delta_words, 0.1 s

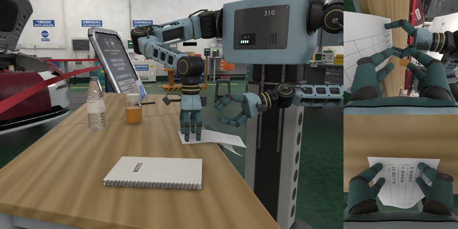R 59 262 942, 0 100 0, -11 0 99, 70, tips 18 -44 131, 19 42 131, -19 43 131, -19 -45 131. L 166 200 966, -96 25 -8, -25 -97 -2, 30, tips 18 23 131, 19 -23 131, -19 -23 131, -19 23 131. Camera 276, 0 20 98, 100 1 0

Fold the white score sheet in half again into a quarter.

R left 1 down 6 tipaway 0 open 11t500495500i500507500m500498500r500499500 L left 11 down 26 away 3 tipaway 0 open 1i500500500m500501500r500500500
